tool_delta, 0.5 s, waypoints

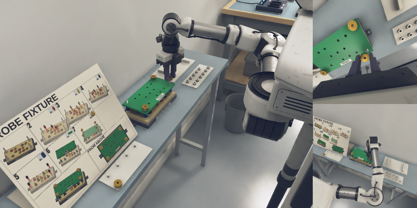R 49 593 946, 0 100 0, 72 0 69, 25. Base. Camera 710, -1 61 79, 100 1 0

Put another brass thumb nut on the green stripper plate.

R505510512500500488475
